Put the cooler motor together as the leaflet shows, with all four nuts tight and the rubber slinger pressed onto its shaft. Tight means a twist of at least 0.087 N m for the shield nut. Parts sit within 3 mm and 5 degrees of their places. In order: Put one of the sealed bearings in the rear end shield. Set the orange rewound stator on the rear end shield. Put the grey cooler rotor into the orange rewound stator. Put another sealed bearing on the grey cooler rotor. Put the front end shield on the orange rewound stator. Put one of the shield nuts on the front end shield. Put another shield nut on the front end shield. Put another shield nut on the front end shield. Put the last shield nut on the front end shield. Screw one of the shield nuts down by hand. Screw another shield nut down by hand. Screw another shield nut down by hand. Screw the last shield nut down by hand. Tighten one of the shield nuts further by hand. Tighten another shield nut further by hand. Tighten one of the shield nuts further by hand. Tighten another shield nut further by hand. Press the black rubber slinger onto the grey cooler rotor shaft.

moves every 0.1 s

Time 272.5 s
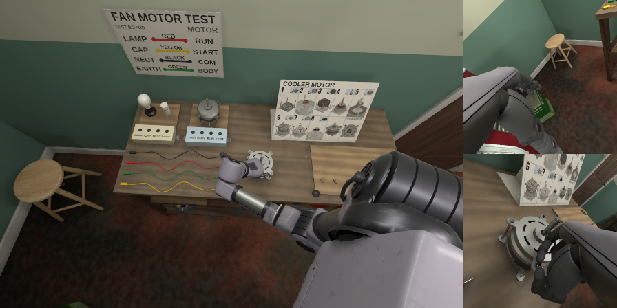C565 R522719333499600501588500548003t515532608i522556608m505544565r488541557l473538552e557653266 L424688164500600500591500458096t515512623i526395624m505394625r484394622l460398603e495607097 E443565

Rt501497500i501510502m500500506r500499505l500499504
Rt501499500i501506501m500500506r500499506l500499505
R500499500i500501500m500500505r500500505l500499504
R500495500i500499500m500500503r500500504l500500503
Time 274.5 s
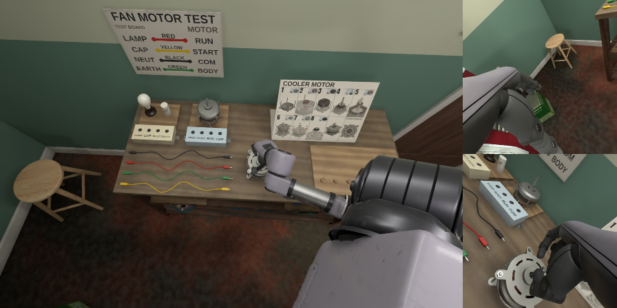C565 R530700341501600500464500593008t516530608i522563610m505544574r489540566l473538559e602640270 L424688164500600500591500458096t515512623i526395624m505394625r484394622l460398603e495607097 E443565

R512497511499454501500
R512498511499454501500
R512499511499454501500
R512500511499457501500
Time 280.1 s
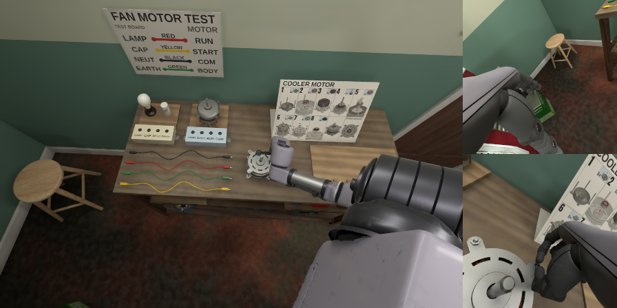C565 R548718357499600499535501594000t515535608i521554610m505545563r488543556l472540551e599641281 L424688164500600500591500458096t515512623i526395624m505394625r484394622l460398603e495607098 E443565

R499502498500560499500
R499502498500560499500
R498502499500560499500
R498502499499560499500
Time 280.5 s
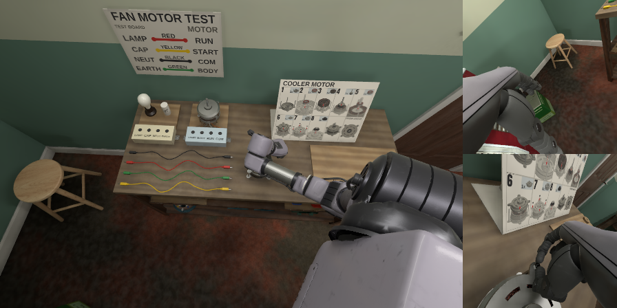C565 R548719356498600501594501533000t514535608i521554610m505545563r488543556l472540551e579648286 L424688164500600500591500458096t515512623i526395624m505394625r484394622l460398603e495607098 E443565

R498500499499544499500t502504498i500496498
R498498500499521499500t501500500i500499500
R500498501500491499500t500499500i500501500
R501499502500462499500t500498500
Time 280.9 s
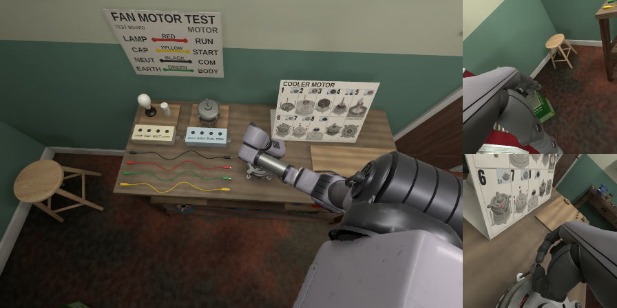C565 R547718356499600501599501513000t514535608i521554610m505545563r488543556l472540551e573648291 L424688164500600500591500458096t515512623i526395624m505394625r484394622l460398603e495607097 E443565

R501500500500446499500t500498500i500502499
R501500500500442500500t501495500i501507500m500499505r500498504l500498504
R501500501500441500500i501507500m500500506r500499505l501498505
R501500502500441500500t501498500m500500506r500500506l501498506
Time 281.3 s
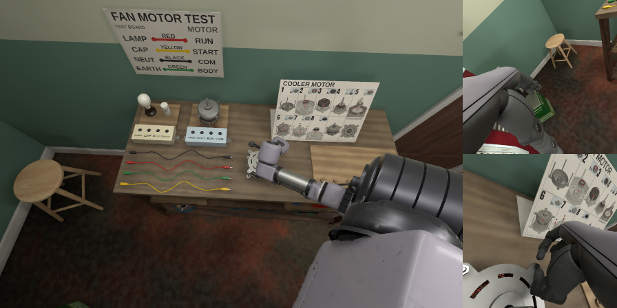C565 R548718357500600499550500587007t515530608i522561609m505544568r488541560l473538555e589645281 L424688164500600500591500458096t515512623i526395624m505394625r484394622l460398603e495607097 E443565

R500500501500440501500t500501500m500500506r500499506l500499505
R499499501500440501500t500501500m500499505
R499499501500443502500r500499503l500500502
R499499501500444502500m500500502
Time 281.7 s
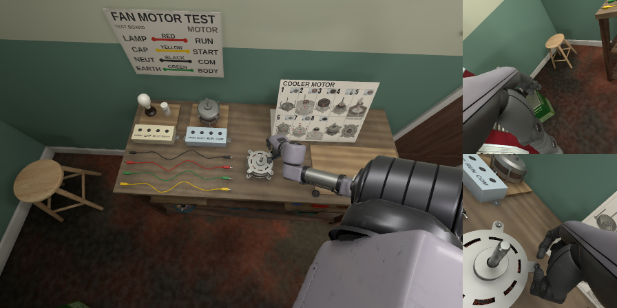C565 R547718357501600499467501594007t515531608i522562610m505543573r489540565l473538559e608634284 L424688164500600500591500458096t515512623i526395624m505394625r484394622l460398603e495607097 E443565

R499499501500449501500r500500501
R499499501500459501500
R499499501500467501500
R500500500500468501500
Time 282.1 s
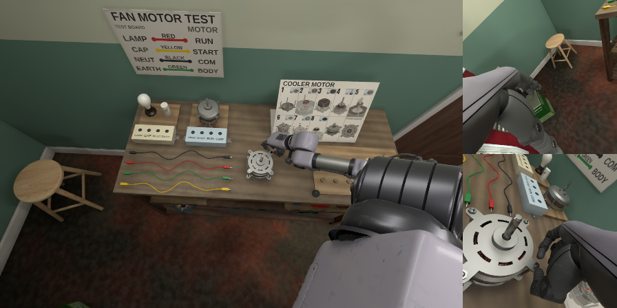C565 R547718357501600500420501560007t515531608i522562610m505544574r489540566l473538559e614625294 L424688164500600500591500458096t515512623i526395624m505394625r484394622l460398603e495607097 E443565

R499500500499469500500
R498500500499469500500
R498499500499469500500
R499499500499468500500
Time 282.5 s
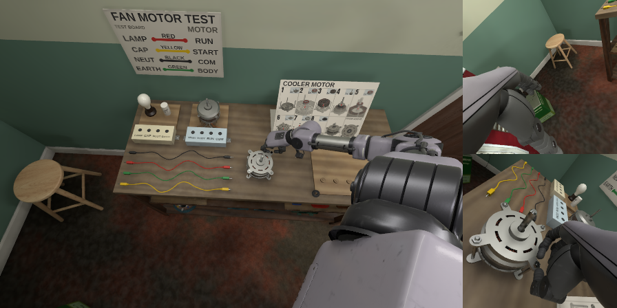C565 R547718357501600500402501519007t515531608i522562610m505544574r489540566l473538559e614618307 L424688164500600500591500458096t515512623i526395624m505394625r484394622l460398603e495607097 E443565

R498499500499463500500
R497499498499456500500
R497498498498450500500
R498499498498445500500
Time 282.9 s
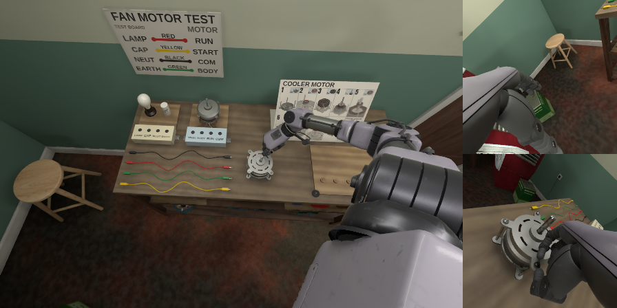C565 R546718357501600501411501455007t515531608i522562610m505544574r489540566l473538559e604620316 L424688164500600500591500458096t515512623i526395624m505394625r484394622l460398603e495607097 E443565

R499499498499442500500
R499500497499440499500
R500500497499440498500
R500500497499439498500
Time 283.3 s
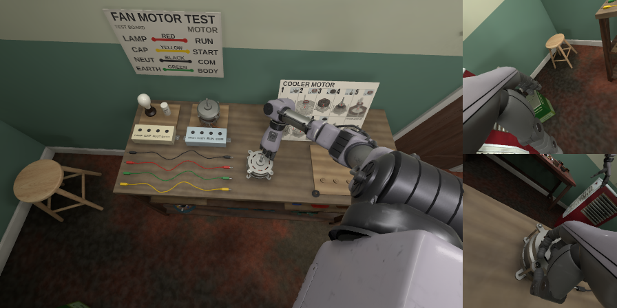C565 R546718356499600501477501403007t515531608i522562610m505544574r489540566l473538559e584631318 L424688164500600500591500458096t515512623i526395624m505394625r484394622l460398603e495607098 E443565

R501500497499440498500
R501502498500440498500
R500503498500450498500t500503500i500497500
R500501498500471498500t500505500i499495500
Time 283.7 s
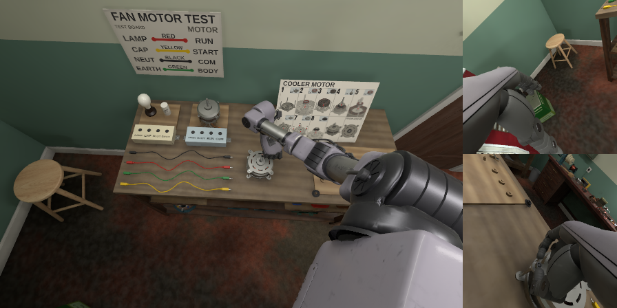C565 R546719355498600500551501414005t515532608i522560610m505544574r489540566l473538559e568639312 L423688164500600500591500458096t515512623i526395624m505394625r484394622l460398603e495607098 E443565

R500500500
Rt500503500i499495500
Rt500498500i499495500
R500500499500500499500i499495500
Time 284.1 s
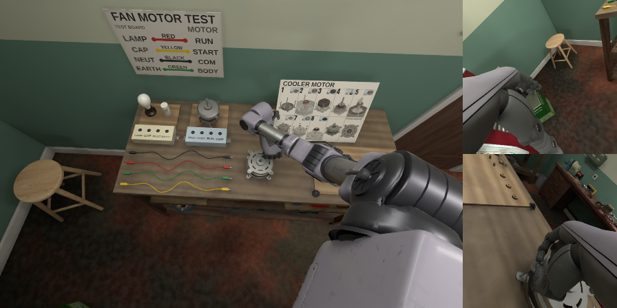C565 R546719355500600500553500415000t515534608i522555610m505544574r489540566l473538559e567640311 L424688164500600500591500458096t515512623i526395624m505394625r484394622l460398603e495607097 E443565

Rt501501499i500498498
Rt501504498i500498497m500500498r500500498l500500498
Rt501505498i500498497m500500497r500500497
Rt501505499i500495498m500500497l500500497
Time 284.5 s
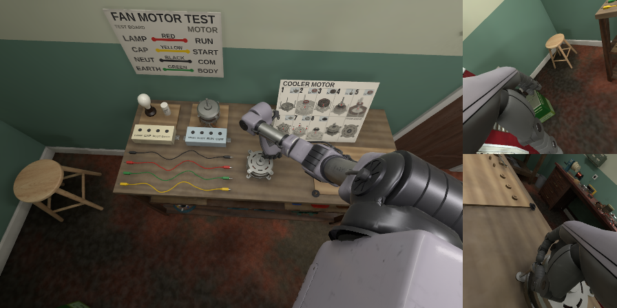C565 R546719355500600500553500415000t516535607i522555609m505544572r489540564l473538557e567640311 L424688164500600500591500458096t515512623i526395624m505394625r484394622l460398603e495607097 E443565

Rt500505499i499494498m500500497r500500497
Rt500506499i499493497m500500497r500500497l500500498
Rt501507498m500500497l500500498
R499501500500509500500t501507497i499492495m500500497r500500497l500500498
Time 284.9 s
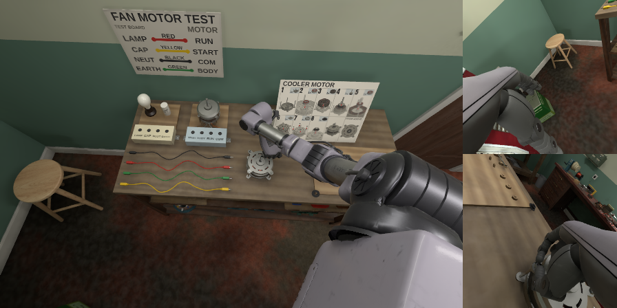C565 R546719355500600500553500415000t515535608i522555610m505544569r489540561l473538555e567640311 L424688164500600500591500458096t515512623i526395624m505394625r484394622l460398603e495607097 E443565

R499501500500531500500t501508497i499491495m500500497l500501498
R498501501500550500500
R498501501500558500500m500500497r500501498l500501498
R498502502500559501500
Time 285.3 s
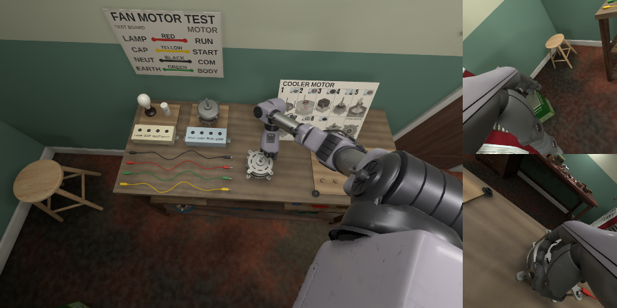C565 R546719356501600501485501401000t515536608i522555610m505544565r488541558l473539553e576635317 L424688164500600500591500458096t515512623i526395624m505394625r484394622l460398603e495607097 E443565

R499502502500559501500
R499501502500561501500m500501498r500501499l500501499
R500501502500560501500
R500501502500558501500
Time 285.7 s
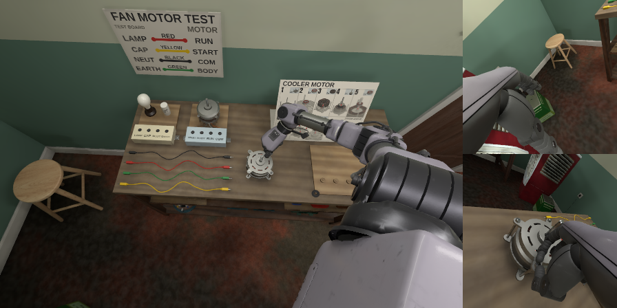C565 R546719357502600500414501448000t515536608i522555610m505545563r488542557l472540551e597624317 L424688164500600500591500458096t515512623i526395624m505394625r484394622l460398603e495607097 E443565

R500502502500555501500r500501499l500501499
R501502502500551501500
R501502501501543501500
R501502501501536501500
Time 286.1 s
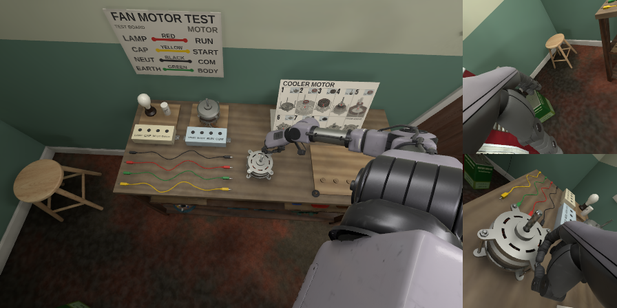C565 R546719357501600499401501515000t515535608i522555610m505545562r488543556l472540551e611618311 L424688164500600500591500458096t515512623i526395624m505394625r484394622l460398603e495607097 E443565

R501502501500532501500
R501502501500532500500
R501502501501532500500
R501502500501531501500
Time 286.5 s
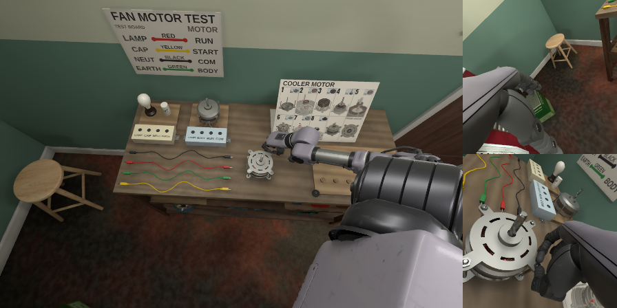C565 R547719357501600499415501553000t516535608i522554610m505545562r488543556l472540551e614623299 L424688164500600500591500458096t515512623i526395624m505394625r484394622l460398603e495607098 E443565

R501502500501531501500
R501502499501534500500
R501502499501541500500
R502503499500548500500
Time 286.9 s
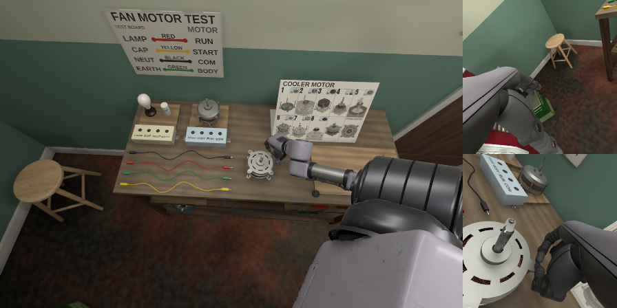C565 R547719357500600499460501592000t515535608i521554610m505545562r488543556l472540551e611630288 L424688164500600500591500458096t515512623i526395624m505394625r484394622l460398603e495607097 E443565

R501503499500554500500
R501503498501557499500
R501502498501559499500
R500502498500559499500
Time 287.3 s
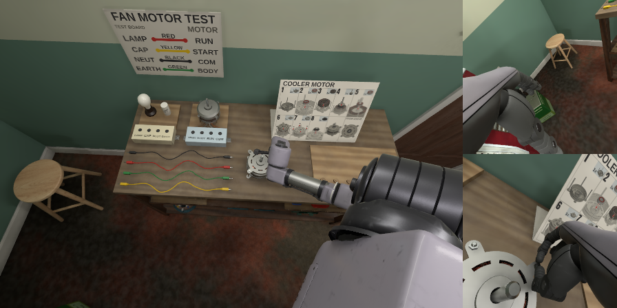C565 R548719357499600500541501591000t515535608i521554610m505545562r488543556l472540551e597642280 L424688164500600500591500458096t515512623i526395624m505394625r484394622l460398603e495607098 E443565

R500503498500560499500
R499503498500560499500
R499502497500560499500
R499502497499558499500t502507497i500494496
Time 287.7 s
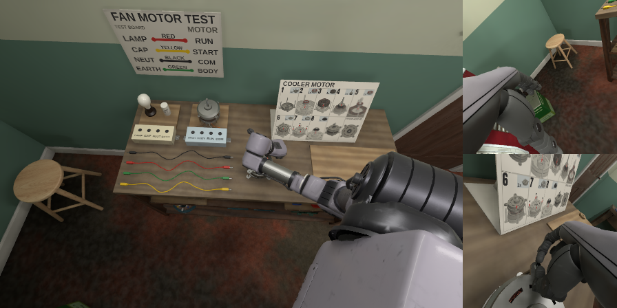C565 R548719356499600501596501527000t515535608i521554610m505545562r488543556l472540551e577648287 L424688164500600500591500458096t515512623i526395624m505394625r484394622l460398603e495607097 E443565

R499500498499538499500t501503499i500498499
R499499499499512499500t500499500i500500499
R500499500500481500500i500501500
R501499501500456500500t500498500
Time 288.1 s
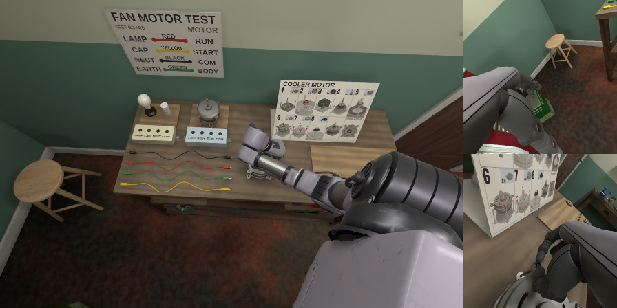C565 R547718356499600501597501525001t515535608i522556610m505545562r488543556l472540551e573648290 L424688164500600500591500458096t515512623i526395624m505394625r484394622l460398603e495607097 E443565

R502500500500443500500t500498500i500501500
R502500501500440500500t500497500i500504500m500499502r500499502l500499502
R501499502501441500500t500496500i500506500m500499505r500499505l500499504
R501499502501439500500m500499506r500499505l501497505
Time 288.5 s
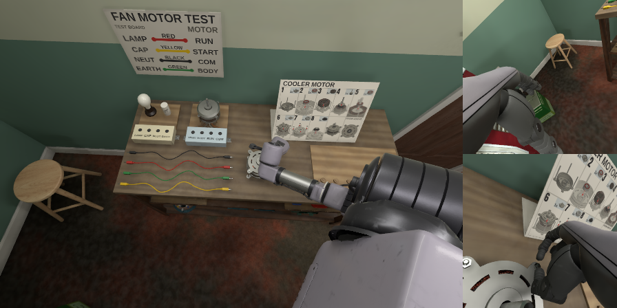C565 R548718356500600499544500590006t515531608i522560610m505544566r488542559l472539553e591645281 L424688164500600500591500458096t515512623i526395624m505394625r484394622l460398603e495607097 E443565

R500500502500440501500t500499500m500500506r500499505l501498506
R499500502500440501500t501500500m500500506r500499505
R499499502500444501500t501501500m500500505r500499504l500500503
R499499500500448502500r500499503
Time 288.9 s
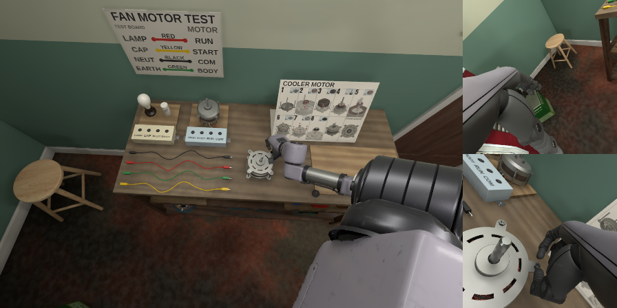C565 R547718357501600499463501593007t515531608i522562610m505543573r489540565l473538559e608634285 L424688164500600500591500458096t515512623i526395624m505394625r484394622l460398603e495607097 E443565

R499499500500453502500m500500502l500500501
R499499501500460501500
R499499501500467501500
R499500501500468501500
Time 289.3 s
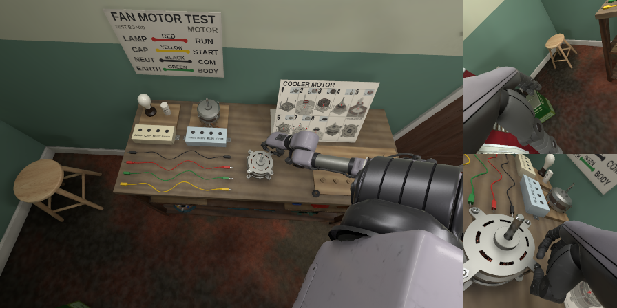C565 R547718357500600500418500558006t516531608i522562610m505543574r489540566l473537559e614625295 L424688164500600500591500458096t515512623i526395624m505394625r484394622l460398603e495607097 E443565

R500500501499468500500
R499499500499468500500
R499499500499469500500
R499499499499468500500
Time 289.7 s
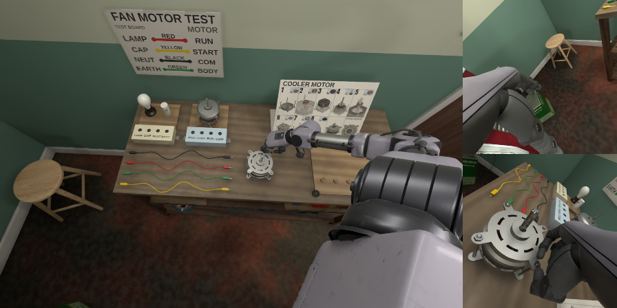C565 R547719357501600500401501515006t516531608i522562610m505543574r489540566l473537559e613618308 L424688164500600500591500458096t515512623i526395624m505394625r484394622l460398603e495607097 E443565

R498499499499462500500
R497499499499454500500
R497498499499447500500
R498499498499443500500
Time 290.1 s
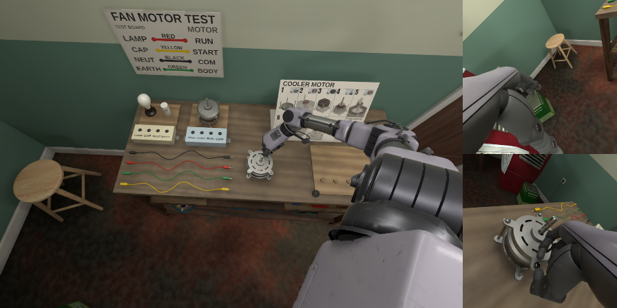C565 R546718357500600501414501449006t516531608i522562610m505543574r489540566l473537559e603621316 L424688164500600500591500458096t515512623i526395624m505394625r484394622l460398603e495607097 E443565

R499500498499441499500
R499500497499440498500
R500499497499440498500
R501499497499441498500
